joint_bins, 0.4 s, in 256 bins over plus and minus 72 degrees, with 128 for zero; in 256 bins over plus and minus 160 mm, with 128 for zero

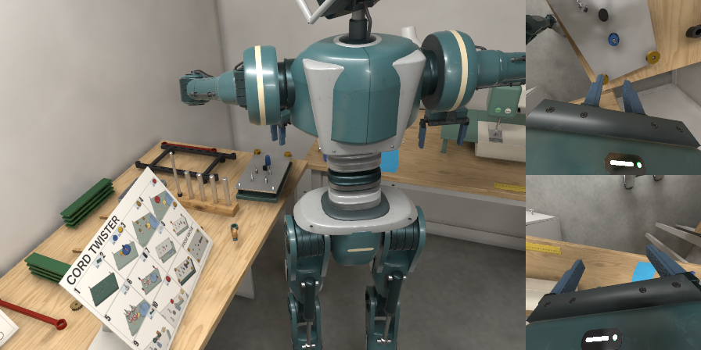R joints 67 88 -94 135 -110 72 -130, 273 -332 166, 0 0 -100, 0 100 0, 110. L joints 70 38 -91 95 73 -78 2, 457 169 121, -1 1 -100, 83 55 0, 34. Torso joints 503. Base. Camera -903 210 869, 84 2 -55, -3 -100 -7

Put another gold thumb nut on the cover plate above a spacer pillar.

128 128 128 128 128 128 128 255 127 141 131 126 130 128 128 78 128 128 128 128
